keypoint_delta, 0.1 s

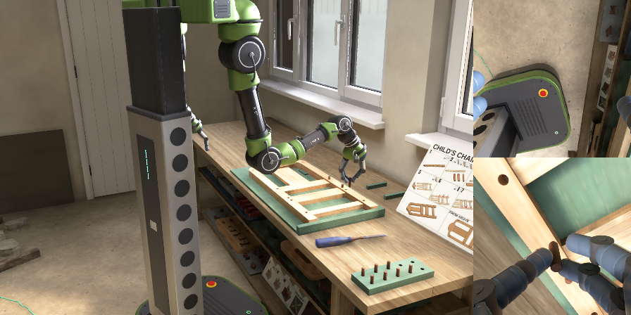R 436 673 1671, -5 100 7, -100 -6 6, 7, tips 0 -8 146, 12 20 147, -12 11 146. L -229 660 2079, -1 100 0, 95 1 31, 111, tips 0 65 146, 12 -63 147, -12 -63 147. Base. Camera 774, -1 32 95, 100 3 0

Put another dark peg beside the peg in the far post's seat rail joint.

R496515539492500504505500498t500505498i500501500m500494498 L500500500t500500500i500500500m500500500 B500500500
